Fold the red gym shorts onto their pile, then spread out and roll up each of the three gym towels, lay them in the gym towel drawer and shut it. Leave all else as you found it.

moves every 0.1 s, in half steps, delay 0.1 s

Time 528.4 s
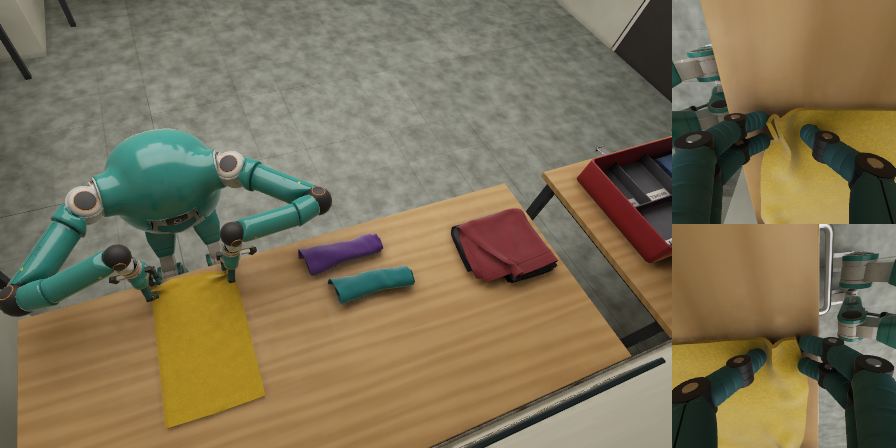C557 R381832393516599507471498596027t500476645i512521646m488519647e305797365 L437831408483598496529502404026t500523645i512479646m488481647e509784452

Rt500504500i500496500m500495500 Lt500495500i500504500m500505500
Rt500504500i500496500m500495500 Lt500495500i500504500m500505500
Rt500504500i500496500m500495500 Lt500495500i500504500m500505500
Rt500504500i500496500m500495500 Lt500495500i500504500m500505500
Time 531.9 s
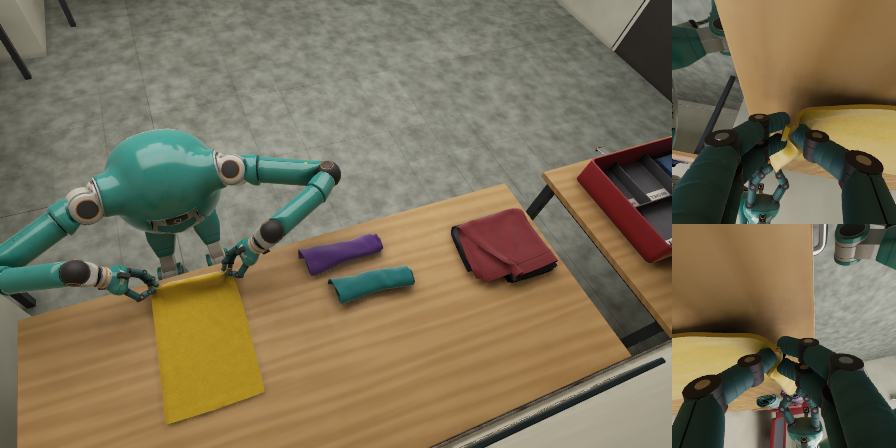C557 R381824391563574523481486597000t500485645i512502646m488500647e273799383 L438824408435574483540515410001t500514645i512497646m488496648e516784480

R499500498526516482500 L504500499508482529500
R499500496524516483500 L504500499508482529500
R499498496524516483500 L502500499510482528500
R499498496523516481500 L503500501510484528500
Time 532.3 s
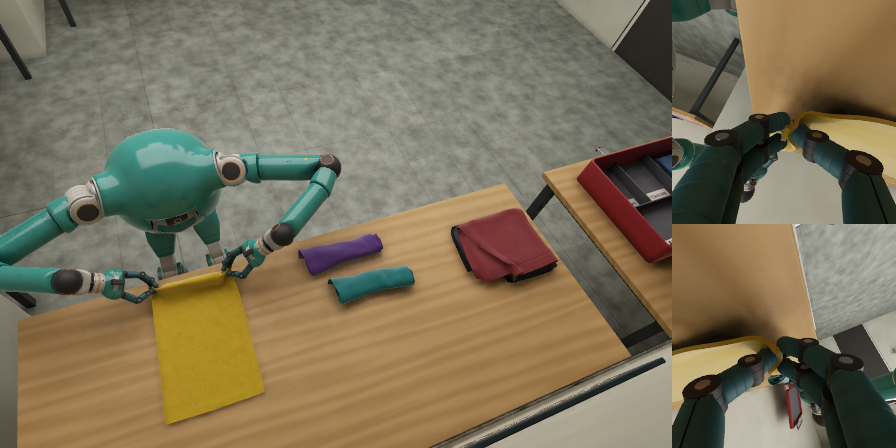C557 R381823390575561527490470595000t500485645i512502645m488500647e266800390 L439824408423560478547530417001t500514645i512497646m488496648e516783487

R499500496524518485500 L504498499512484528500i500510495
R499500496528518494500 L503498497519482523500t500483492i500512493m500517491
R501500497532516501500 L501500497525484516500t500485493i500511494m500515492
R501500497534514505500t500516493i500489495m500486492e498494501 L502502499529486515500t500483492i500512494m500517491e499496498
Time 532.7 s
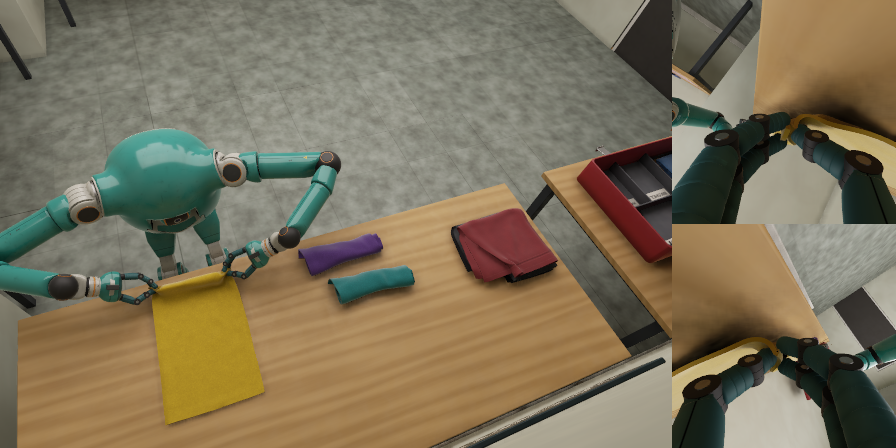C557 R381823390583549527499452588000t500485645i512502645m488501647e261804395 L439823408416549474550548428000t500514645i512498646m488496648e516783490

R501500496532514506500t500519491i500487493m500483490 L501500497531484514500t500480491i500514493m500519490
R501500496532514506500t500521489i500485492m500481489 L503500497529484515500t500478488i500516491m500521488
R499500498532516506500t500524487i500484491m500479487 L504502499529484515500t500475487i500518490m500523487
R499502498532516506500t500526486i500482490m500477486 L504502499529484515500t500473484i500520488m500525485
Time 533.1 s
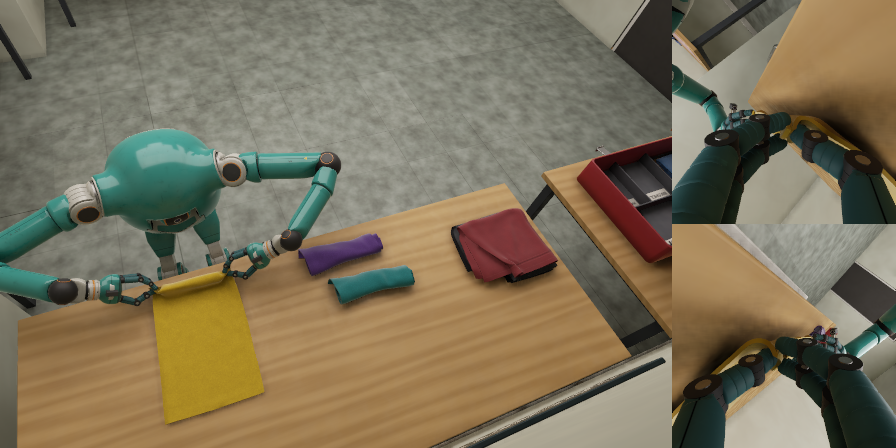C557 R382822389584545530510432573000t500486645i512501645m488501647e261803395 L439823407414545475551568447000t500513645i512498646m488496648e516783490

R499502496532514506500t500526485i500482489 L502502499529484515500
R501500496532514506500e498492501 L502502499531486514500m500525485
R501500496534516505500m500477485 L504500499531486514500
R501500496534516505500i500482490 L504500499529484515500
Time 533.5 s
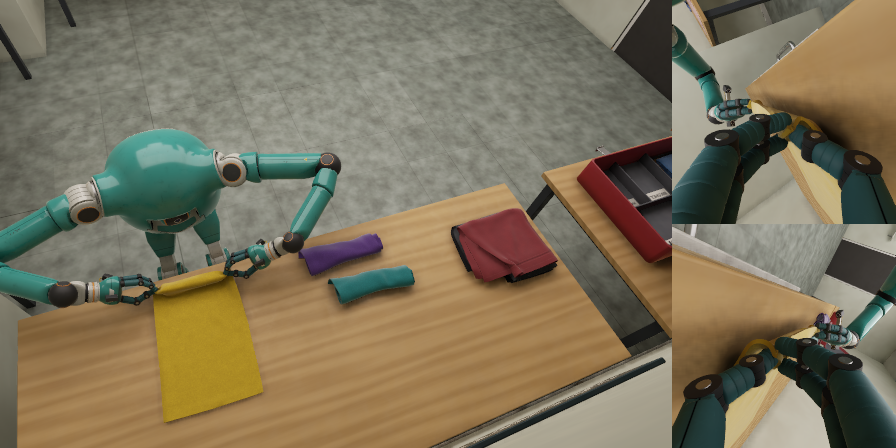C557 R382822388586541531520418553000t500487644i512500645m488501647e261803395 L439823407412541475547583470000t500512644i512498645m488497648e516784490

R499500496532516506500 L504500499528484513500
R499500496532516507500 L504500499530484513500
R499500496532514507500e498486501 L504500499531484514500t500474485
R499502496532514506500 L504500499529484515500
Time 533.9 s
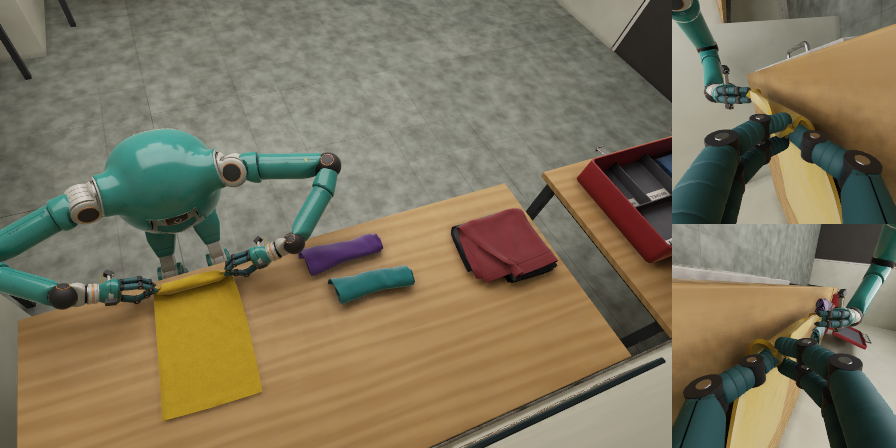C557 R382823387588537530528408529000t500487644i512500644m488500647e260801396 L439823406411537473540592494000t500511644i512498645m488506643e516784490

R501502497532516506500t500522489i500485492m500480488e496504506 L503500497529484515500t500479488i500517491m500508495
R501500497532514507500t500516492i500489494m500484491 L501500497530486513500t500484492i500513494m500503498e502512506
R501500496533512509500t500511496i500494497m500489494e503498497 L501502497532488512500t500490496i500508497m500499501
R501500496534512511500e505502496 L501502497534488511500
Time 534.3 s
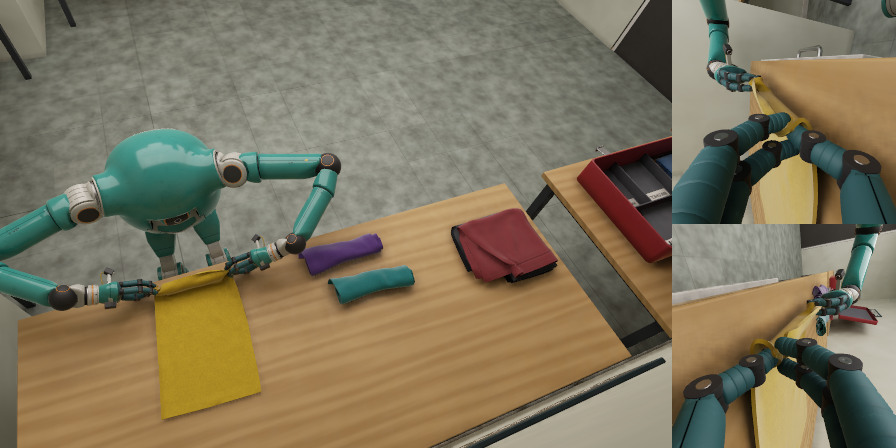C557 R383823387589534530535406502000t500486644i512500644m488501647e260801396 L440823406411534471529594519000t500511644i512498645m488509641e517786491

R501500497534512511500e500508500 L501500497534488511500
R501500497534512511500e498506501 L501498497532488512500t500489495i500510496m500501500e500506500
R501500496534512511500 L501500497532488512500m500502499
R501500496531512510500e500502500 L501502497534488511500
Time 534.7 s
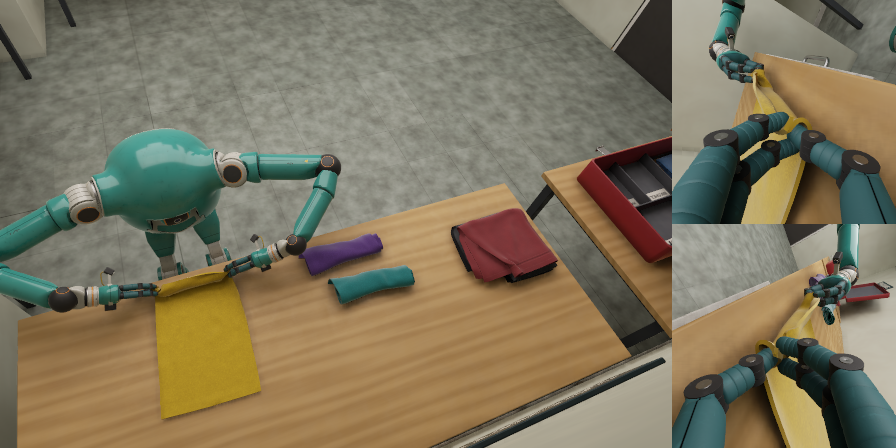C557 R383823386589533530541412475000t500486645i512501645m488501647e261802396 L440823405410533471518588545000t500511644i512497646m488508642e517787490

R501500496531512510500 L501500496534486511500
R501500497534512511500e503504497 L501500496532486512500e500508500
R501500497534512511500 L501500497532488512500
R501500497533512509500e500502500 L501500497532488512500
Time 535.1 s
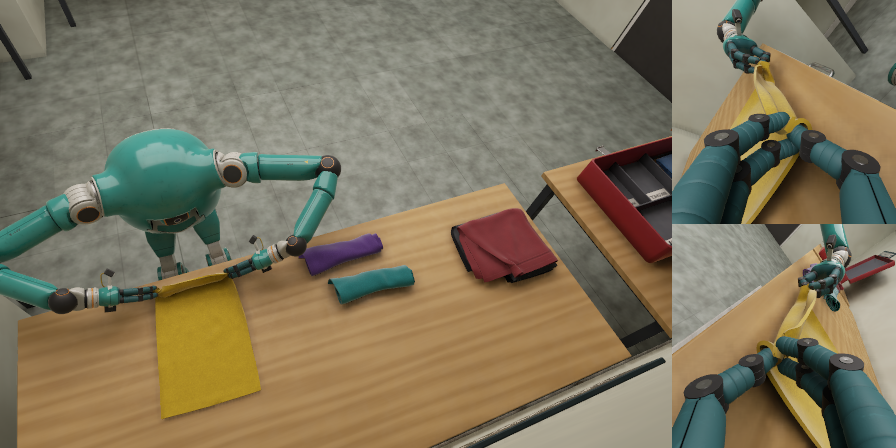C557 R383823385589533530544425451000t500486645i512501645m488501647e261802395 L440823405410533471506575566000t500511644i512497646m488508642e517788490

R501500496533512509500e502506499 L501498497532488512500
R501502496534512511500e505506496 L501500497534488511500
R502500495532512512500 L501502497534488511500
R501500496531512510500e502502499 L501500497532488512500
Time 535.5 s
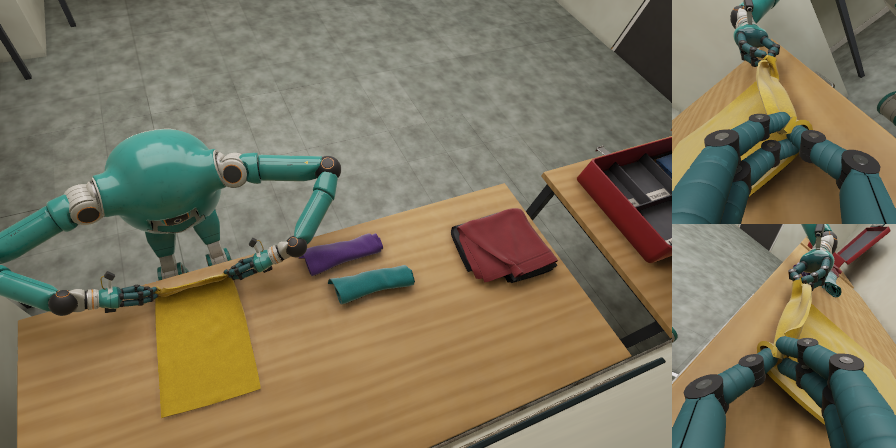C557 R383823384590532531544443430000t500486645i512501645m488501647e261803395 L440823404410532471493556583000t500511644i512497646m488508642e517788489

R501500497533512509500e503512501 L501500497532488512500e500512500
R501502497534512511500 L501500496532488512500
R501502496534512511500e503498497 L501502497532488512500t500489495
R501500496533512509500e502510499 L503502497532488512500
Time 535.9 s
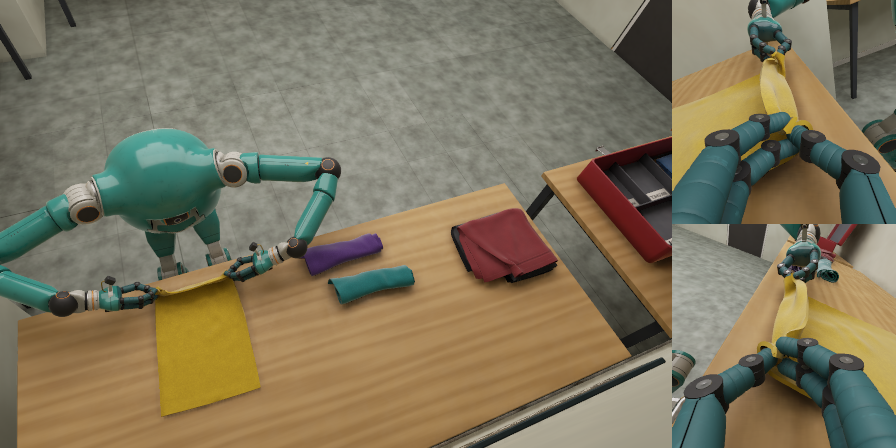C557 R384823383590532531541467415000t500486645i512501645m488501647e262803395 L440823403410531471481533593000t500511644i512498646m488508642e517789489

R501498497531512510500e504512499 L501500497534486511500e498506501
R501498497532512512500 L501498496534486511500
R501500497534512513500 L501500496534488511500e501518502
R502502495534512511500e503500497 L502500495534488511500e500522500
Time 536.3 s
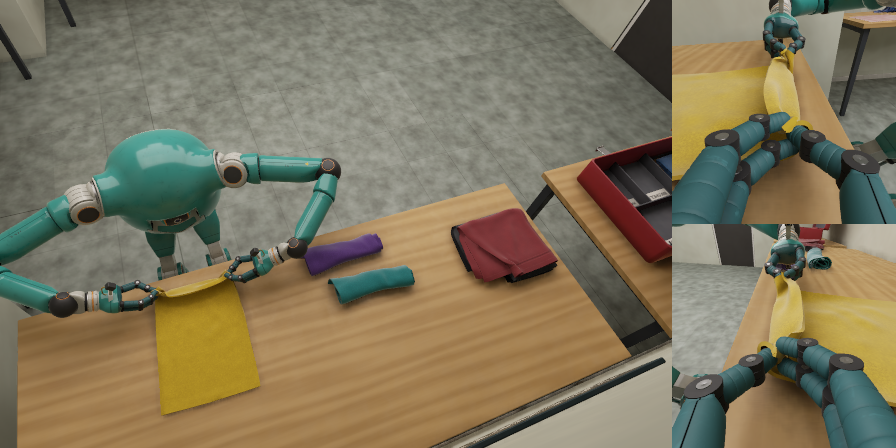C557 R384823383590532530534492406000t500486645i512501645m488501647e262804394 L441823402410531470470507595000t500511644i512498646m488508642e517790489

R502500495532512512500e502510499 L501502497534488511500e501520502
R501500497533512514500 L499500498534488511500e499516498
R501500497534512513500 L501500496533488509500e500518500
R501500497534512511500e502502499 L501500496533488509500e502520499
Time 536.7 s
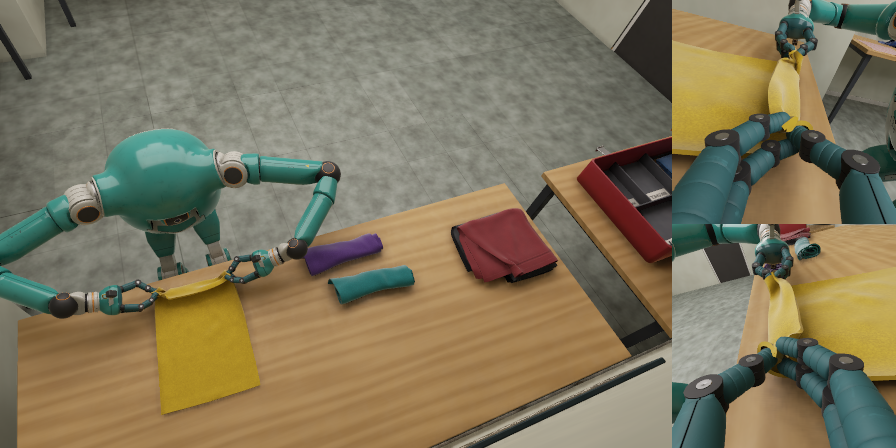C557 R384824382590532530525519405000t500486645i512501645m488501647e262804394 L441823402410532470462480591000t500511644i512497646m488508642e517794489

R501500496532514512500 L501500496534488511500e499520498
R501502496533514514500 L501500497534486511500e498524501
R501500497533512514500e503500497 L501500497534486511500e498522501
R501500497534512511500 L501502497536488511500e499518496
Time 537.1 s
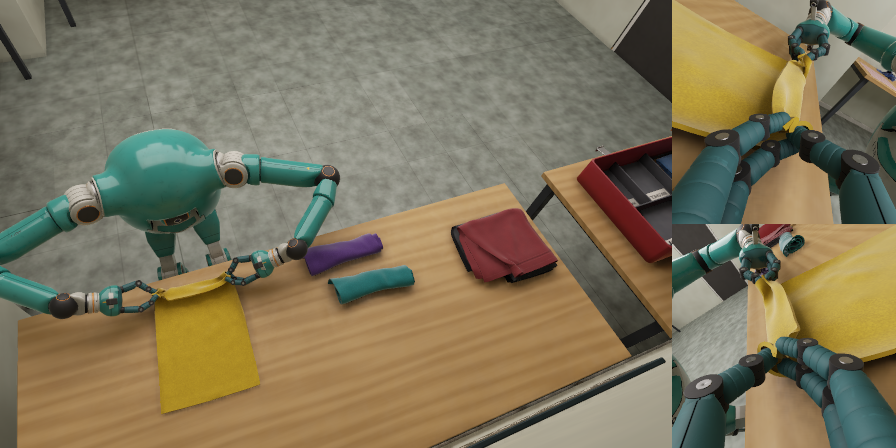C557 R384824381590533529513544411000t500486645i512501645m488501647e263801393 L441823401411533469457455578000t500511644i512498646m488508642e517799489

R501500496534512511500 L501500496536488511500e498520494
R502500495534512511500 L501500496534488511500e497524499
R503500497534512511500e503502497 L501500497534488511500e497524497
R501500497533512514500e503506497 L503500497534488511500
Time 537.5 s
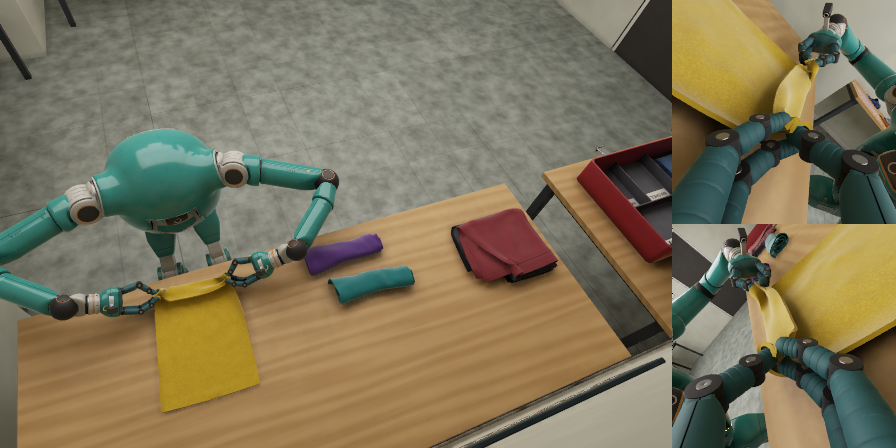C557 R385824381589533530501566425000t500486645i512501645m488501647e263801392 L441823400411533470455433560000t500510644i512498646m488508642e516804488

R501502497533512514500 L501500496534488511500
R501500497532512512500i500493497 L501500496533486509500
R501500497534514511500e501496497 L501500497535486509500e499492498
R501500497534514513500 L501500497534488511500e498508494
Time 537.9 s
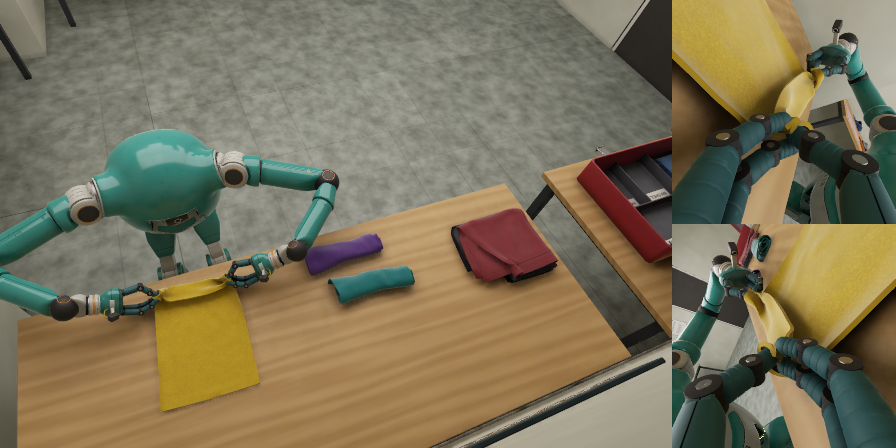C557 R385824380589534530488582444000t500486645i512501645m488501647e264801392 L441823399411534470456418536000t500510644i512498646m488508642e516804488

R501500496534512513500 L501502496534488511500
R502500495532512512500i500493497 L501502496534488511500
R501500496532512512500 L501500497534488511500
R501502497533514514500 L501500497533486509500
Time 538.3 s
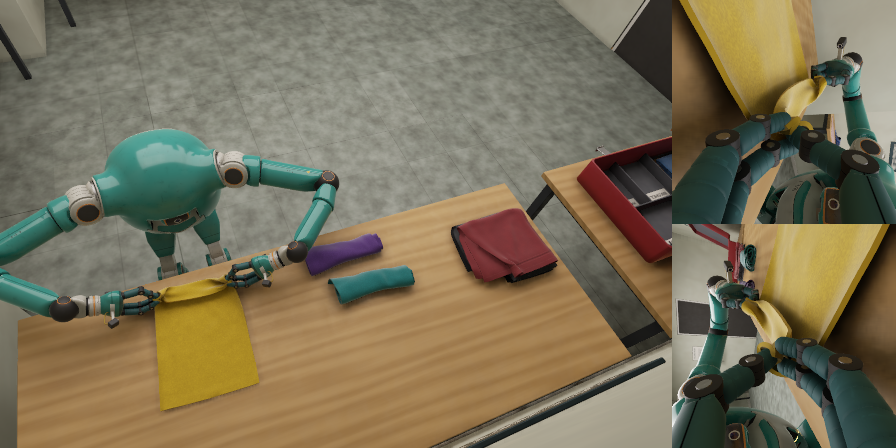C557 R385824379589535530475591468000t500486645i512500645m488501647e264799391 L442824398411534471461408510000t500510644i512498646m488508642e516804487

R501502497531514514500 L501500497534484505500
R502502499529514515500 L499502498534486505500
R501502497529516515500 L499502496532486506500
R503500497529516515500 L501502496532484506500
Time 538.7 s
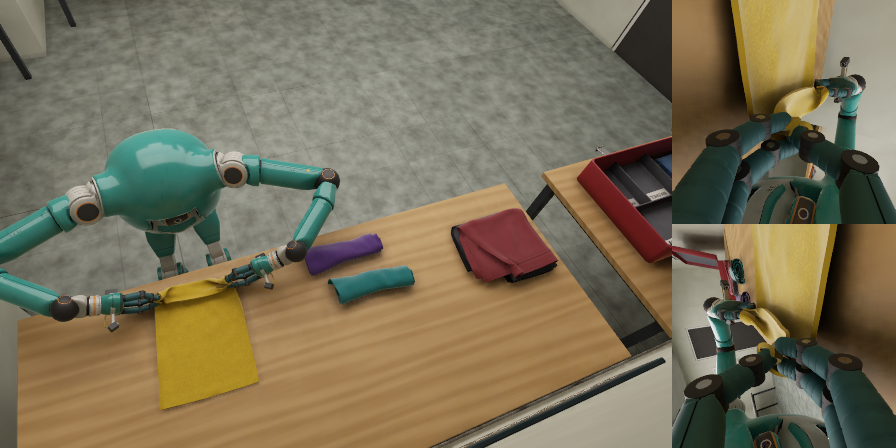C557 R386824379588538529463593493000t500486645i512500645m488501647e265795390 L442824397412537470467407482000t500510644i512498646m488508642e517800486

R502500499524512515500 L501502497529486504500
R500500500513506508500 L500500500516492503500
R500500500505502502500
Lt500489495i500510495
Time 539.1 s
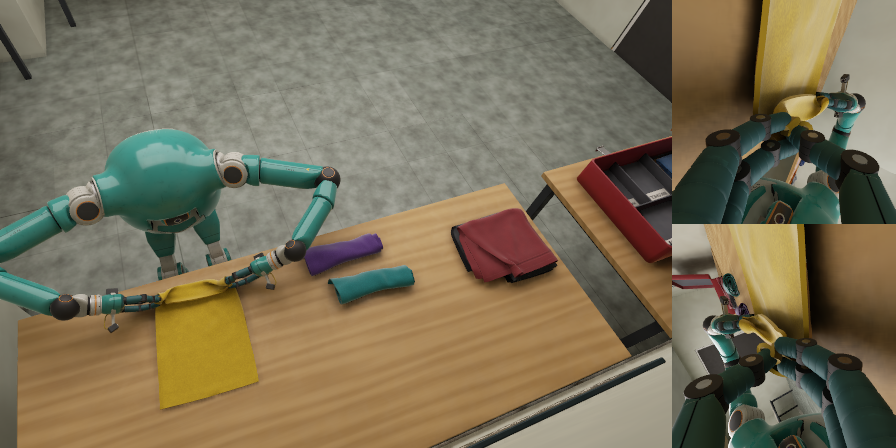C557 R386824379587540528456589509000t500486645i512500645m488501647e266792389 L442824397414540469471411465000t500510644i512498646m488508642e517797485

Lt500486493i500512494m500505498
R500500500503502501500 L500500500504500501500t500482491i500515492m500508496
R502502499515508507500 L499502498518494504500t500479488i500517490m500510494
R501502497526512514500 L501502496527488505500t500482490i500515492m500507495
R503502497529514515500 L501502496532484506500t500488494i500511495m500502498
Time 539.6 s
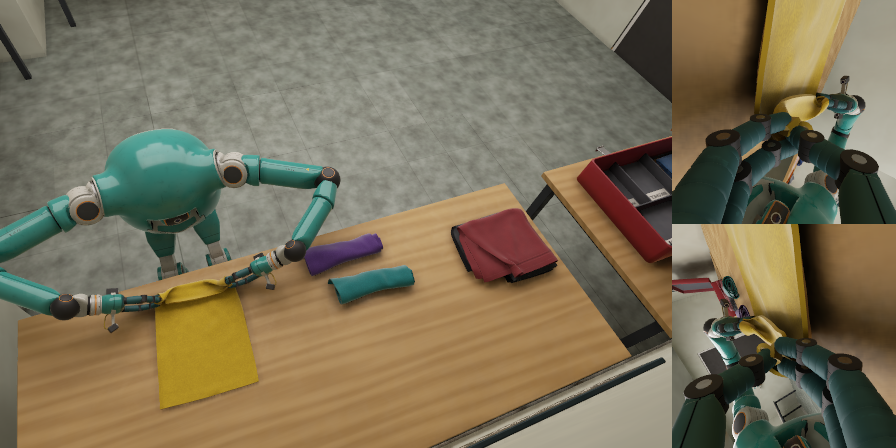C557 R386825379587541528454588515000t500486645i512500645m488501647e266792389 L442824397414541470473413459000t500510644i512498646m488509642e517797485

R503502497529514515500 L501502497534484505500t500490495i500509496m500501499
R501502497530516517500 L501502497534486507500
R501502497530516517500 L501502497532486507500
R503502497529514515500 L501502497532484506500
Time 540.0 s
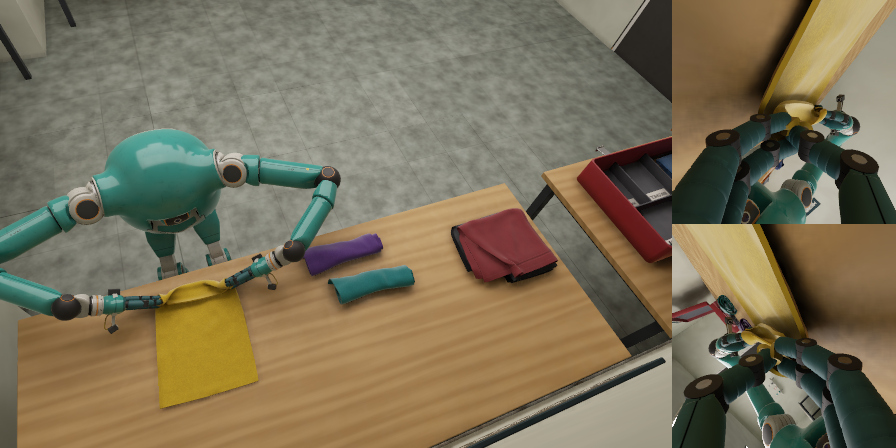C557 R387825378585545528447576539000t500486645i512500645m488501647e267790388 L442825396415544471482425437000t500510644i512498646m488508642e517794483

R502502495529514515500 L501502496533484503500
R502506495527516516500 L501506496531484504500
R503508497523516515500e506488494 L501508496529486502500
R504508499518512515500 L501506496523488500500
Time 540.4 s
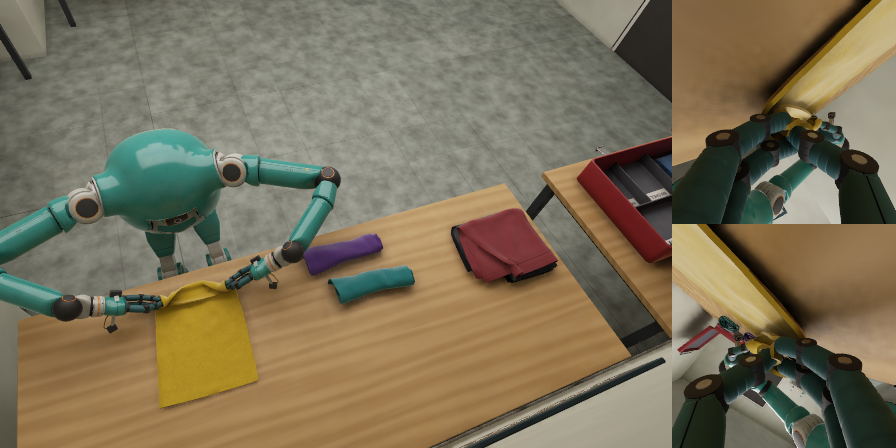C557 R387826377583549529445559559000t500486645i512500645m488501647e269789386 L442826395417548472493442419000t500510644i512498646m488508642e517793481

R502506499513510512500e512454493 L501506496518490498500e502496493
R501506497512510510500e515444495 L501508497516490498500e500486494
R501502496512510510500 L499504498515490501500e500470494
R501502496512510510500 L499502498515490501500
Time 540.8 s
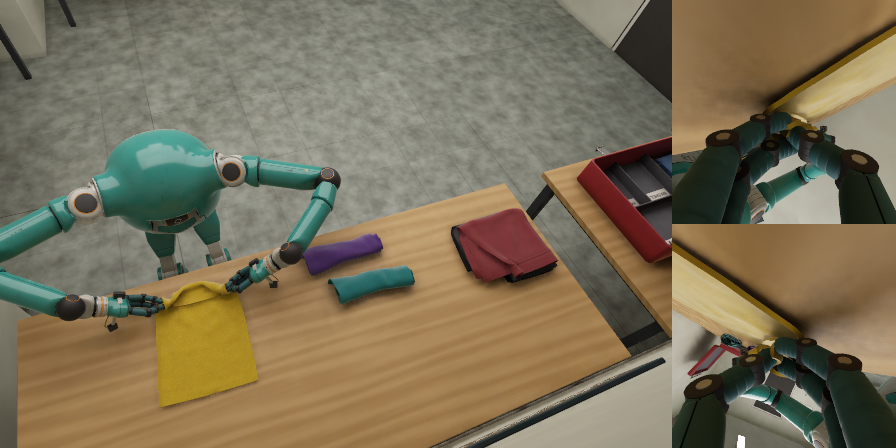C557 R388828377580553528445546570000t500486645i512500645m488501647e271781384 L442828394419553473500455411000t500510644i512498646m488508642e517791479

R501508497514510510500 L499508498517492500500t500488495i500510495m500503499
R501506497512510509500e520456497 L501506497515492499500t500490495m500502499e493446486
R499504498506506506500 L503502497508494499500t500487494i500512495m500504498
Lt500484492i500514493m500507497
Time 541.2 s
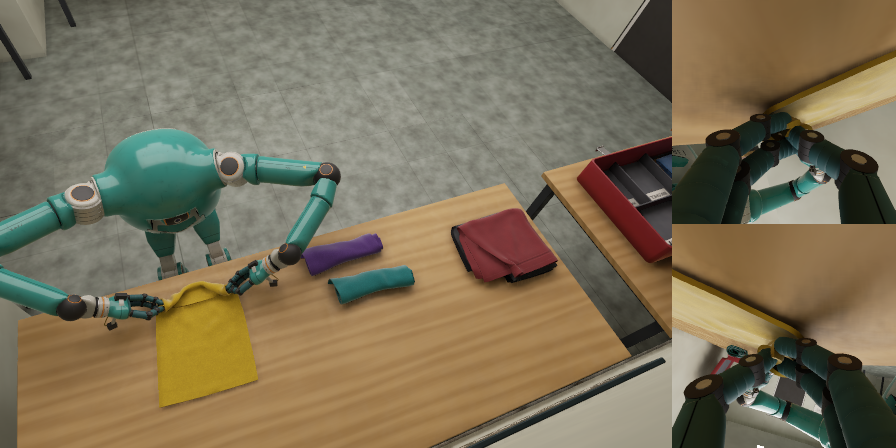C557 R388829376579556527448535578000t500486645i512500645m488501647e275771383 L442829393421555474506465406000t500510644i512498646m488507643e515781477

Lt500481490i500516491m500509495
L500502500502500499500t500479488i500518490m500510494
Lt500476486i500520488m500512492
Lt500475485i500521488m500512492
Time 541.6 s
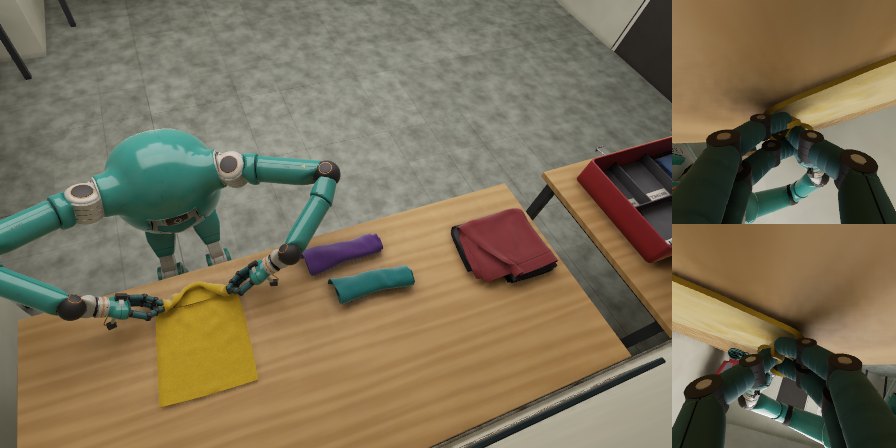C557 R388829376578556527449534579000t500486645i512500645m488501647e276770384 L443829393421556474507467406000t500509644i512499646m488509642e515780477

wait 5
R498496501502500495500 L503494501498500505500
R496490499503500490500 L503488501497500510500
R495488498505500490500 L503486503496498512500
R496488499505500490500 L503488503496498512500
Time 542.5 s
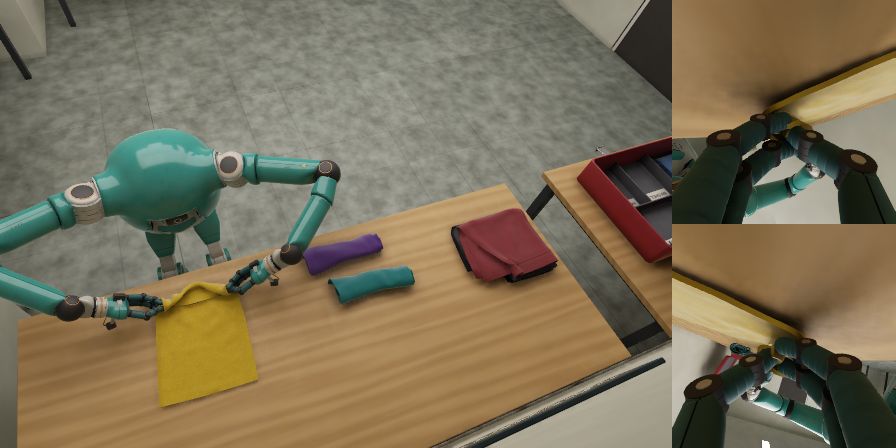C557 R387827376581552528450535579000t500486645i512500645m488501647e275771384 L443827394419552473509466406000t500509644i512499646m488509642e515780477

R497488499504502488500 L503488503496500512500
R497488499504502488500e486518507 L503488503496500512500
R497488499504500488500e485532505 L505486502495500510500t500478487i500519489m500510493
R496490499505500490500e485534505 L505486502495500510500t500483491i500515492m500506496
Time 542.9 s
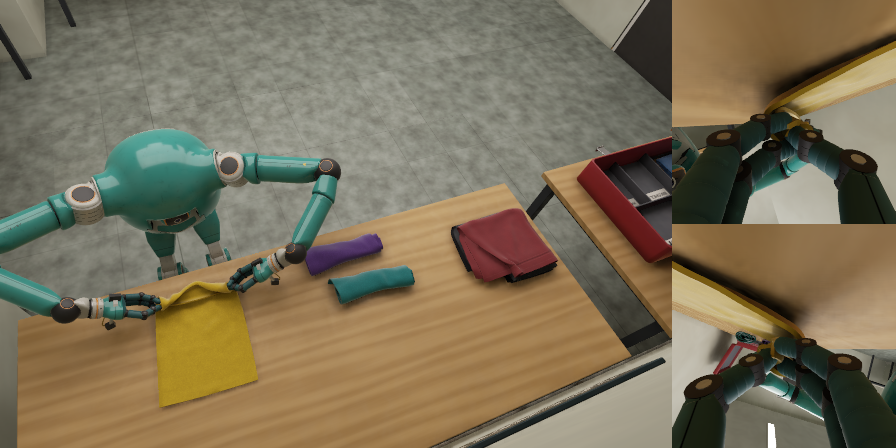C557 R387824376585545529453537581000t500486645i512500645m488501647e272773386 L444824394415544471512463408000t500509644i512499646m488509642e516781480

R496492499e488522507 Lt500489494i500510495m500502499
R498496501501500497500 Lt500490495m500501499
hold
Lm500502499
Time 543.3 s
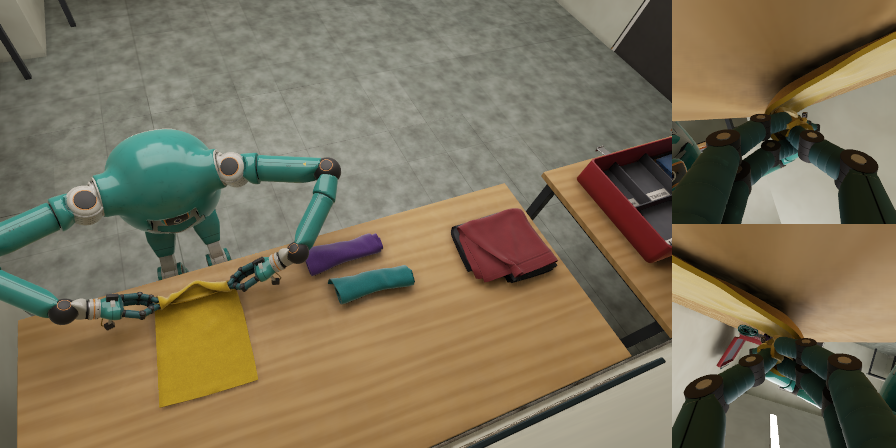C557 R386823376586541530455537581000t500486645i512500644m488501647e270778387 L444823395413540471514462408000t500510644i512498646m488508643e516781481

hold
hold
R498498501487496494500 L498498501487506498500
R498496501474490488500 L499496503473510495500
R499496503469488486500 L499494503468512494500t500488494i500511495m500503498e503516509
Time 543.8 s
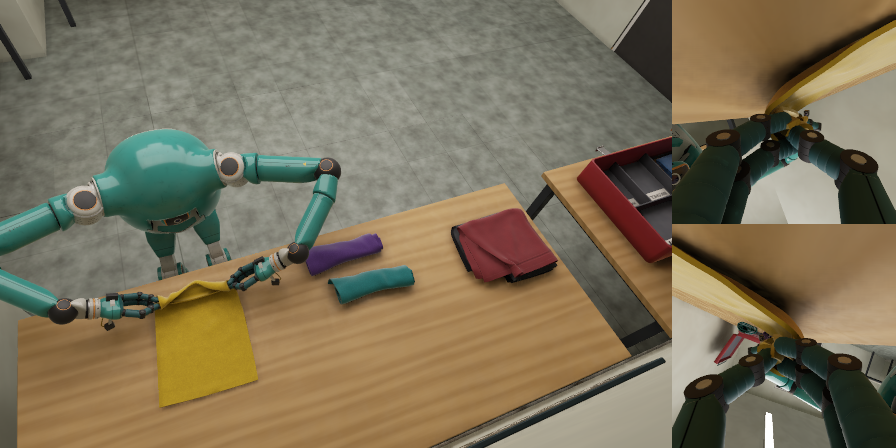C557 R386823376587540529454544577000t500486645i512500645m488501647e269778387 L444822395413539470510456411000t500510644i512498646m488508643e516781481

R499496503469488486500 L501494502468512494500t500489495i500510495m500502499
R498496501471486485500 L501496502468512493500
R496496501471486485500 L501494502468512493500e502514506
R496496501471488485500 L499494503468514494500
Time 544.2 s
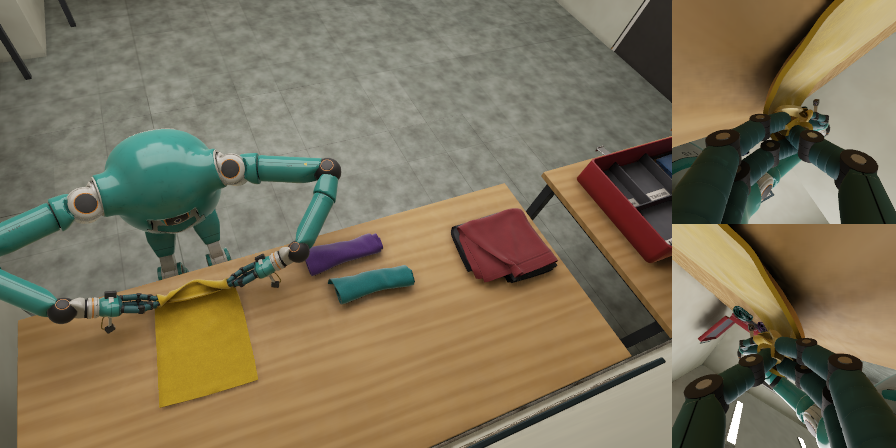C557 R386822376588537529453564560000t500486645i512500645m488500647e268781388 L444821395412536469500435424000t500510645i512498646m488508643e516783483

R499494503469488486500 L501496502468514494500
R499494503469488484500 L500494500466512493500
R499496503471488485500e495514504 L501496502466512493500e502518506
R499496503471486485500e492524503 L499496503468512494500
